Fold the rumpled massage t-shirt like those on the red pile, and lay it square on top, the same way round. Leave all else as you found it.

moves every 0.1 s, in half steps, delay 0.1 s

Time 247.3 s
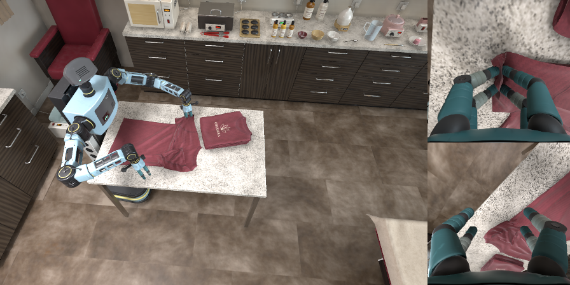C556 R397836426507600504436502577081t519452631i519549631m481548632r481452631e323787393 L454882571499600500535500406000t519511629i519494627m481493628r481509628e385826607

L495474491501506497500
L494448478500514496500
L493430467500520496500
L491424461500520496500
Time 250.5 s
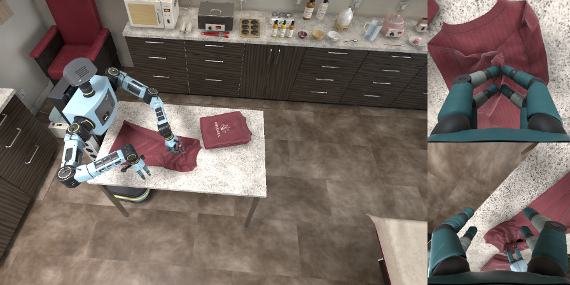C556 R397835426507600504436501577081t519452631i519549631m481548632r481452631e323787393 L439869480521598494448506415000t519511629i519494627m481493628r481509628e395816554

L495548480
L495526491
L497508499
L498502501499502498500
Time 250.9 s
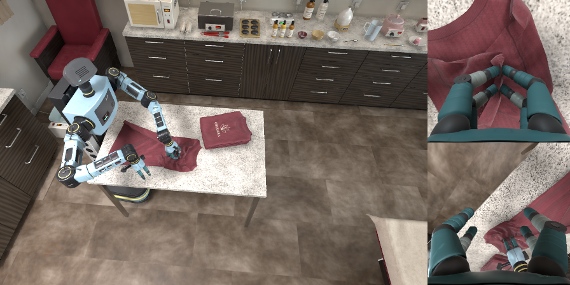C556 R397835426507600504436501577081t519452631i519549631m481548632r481452631e323787393 L439877476522597492442507419000t519511629i519494627m481493628r481509628e393818551

L499500503
hold
hold
hold
L496500500t499485493i500520489m500522487r500477487
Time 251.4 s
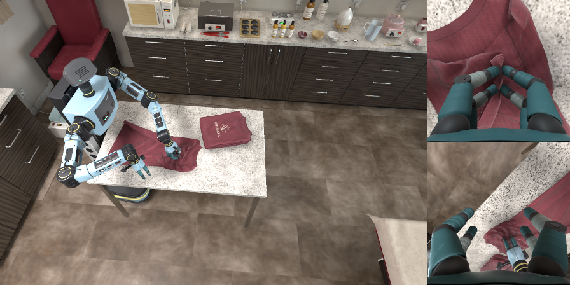C556 R397835426507600504436501577081t519452631i519549631m481548632r481452631e323787393 L439877476523597492442507419000t519511629i519494627m481493628r481509628e392818551

L496500498t499487494i500517491m500519490r500480490
L495500496t499492497i500511495m500513494r500487494
L496500493t500502500i500496501m500498500r500501500
L496500493t500512502i500483503m500485502r500514502
L495500491t500514502i500480503m500482502r500516502
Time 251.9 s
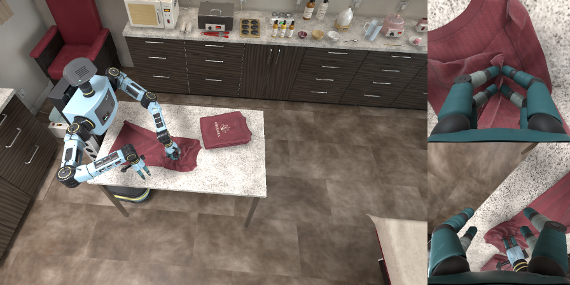C556 R397835426507600504436501577081t519452631i519549631m481548632r481452631e323787393 L438878475523597492442507419003t519512629i519493628m481491629r481510629e392818550

L493500488494500501500t500512502i500483503m500483502r500516502
L490500483488500500500t500505500i500492501m500492501r500508501
L488502479484500500500t500501500r500503500
L487502478482500501500
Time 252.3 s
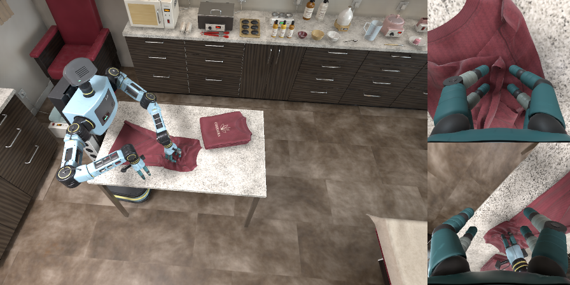C556 R397836426507600504436501577081t519452631i519549631m481548632r481452631e323787393 L437878472522597488442504419033t519525631i519476631m481475631r481525631e391819550

L489502477480500502500m500501500r500499500
L489502477480500502500
L489502477480500502500
L487498478482500501500t500503500i500497500m500497500r500503500
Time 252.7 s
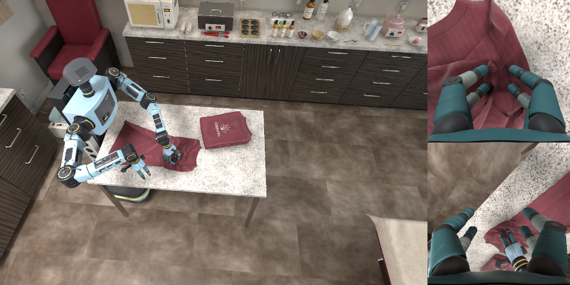C556 R397835426507600504436501577081t519452631i519549631m481548632r481452631e323787393 L436878468521596480442496419033t519524631i519475631m481475631r481524631e391820551

L485478486
L483454491t500506500i500494500m500494500r500507500
L482438497t500505500i500495500m500495500
L482432501t500506500i500494500m500494500r500506500
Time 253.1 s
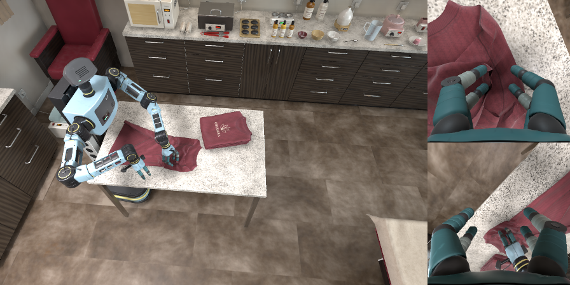C556 R397836426507600504436501577081t519452631i519549631m481548632r481452631e323787393 L433874464521594472442489419041t519529631i519472631m481472631r481528631e392820553

L484434523500496496500t500506500i500494500m500494500r500506500
L487438549498492489500t500505500i500494500m500494500r500506500e517504557
L491440568496490486500t500506500i500493500m500493500r500507500
L493442576498488485500t500505500i500494500m500494500r500506500
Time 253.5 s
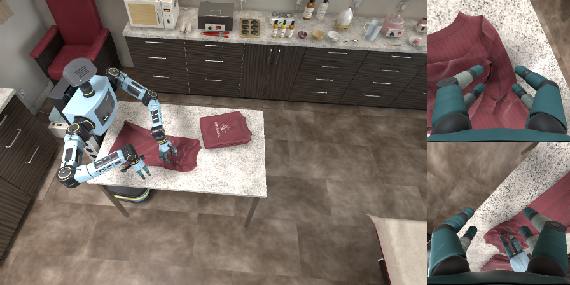C556 R397836426507600504436501577081t519452631i519549631m481548632r481452631e323787393 L431864467524593472443490418052t519535631i519466631m481466631r481534631e394819557

L491442577498488485500t500507500i500493500m500493500r500507500
L491442577499488487500
L492442574501488486500t500507500i500492500m500492500r500508500
L492442574501488486500i500494500m500495500r500505500
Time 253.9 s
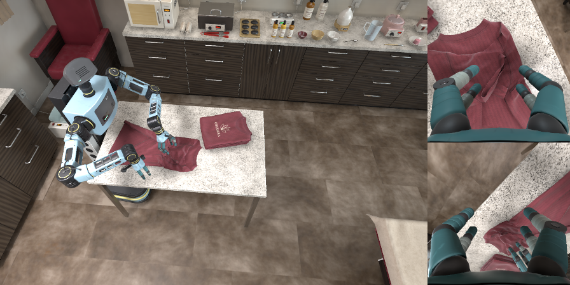C556 R397835426507600504436501577081t519452631i519549631m481548632r481452631e323787393 L430853481535589472448494415067t519542631i519459631m481459631r481541631e397819573

L492442574500488484500t500508500i500492500m500492500r500508500
L493440576498488485500t500505500i500495500m500495500r500505500
L495440575498488485500t500508500i500492500m500491500r500509500
L497442574498488485500t500505500m500494500r500506500
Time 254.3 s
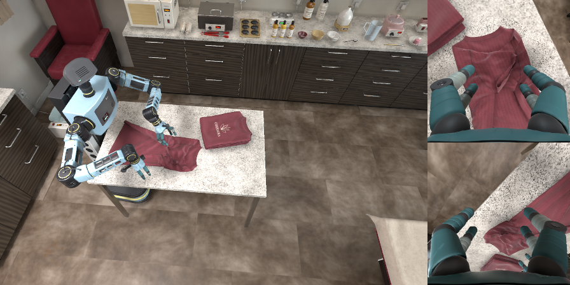C556 R397835426507600504436501577081t519452631i519549631m481548632r481452631e323787393 L429843493545585474454497411082t519550631i519451631m481451631r481549631e398817584

L494446569498492485500t500507500i500492500m500492500r500508500
L490448563496498486500e492492553
L488450560495504487500t500506500i500493500m500493500r500507500
L487452558495506487500t500505500i500494500m500494500r500506500
